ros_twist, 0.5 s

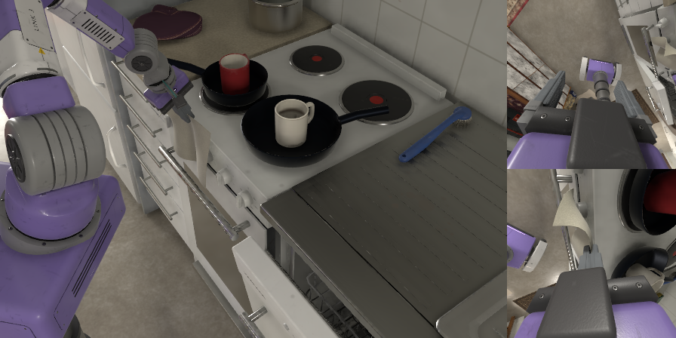R 471 -206 958, 30 -23 -93, 74 -55 38, 2. L 439 190 1208, 0 0 -100, 0 -100 0, 94. Camera -465 -574 1723, 71 16 -69, 20 -98 -2

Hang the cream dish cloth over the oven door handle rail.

right_twist: {linear: {x: 0.000, y: 0.000, z: -0.015}, angular: {x: 0.00, y: 0.00, z: 0.00}}
right_gripper: {position: 0.004}
left_twist: {linear: {x: 0.000, y: 0.000, z: -0.015}, angular: {x: 0.00, y: 0.00, z: 0.00}}
left_gripper: {position: 0.094}
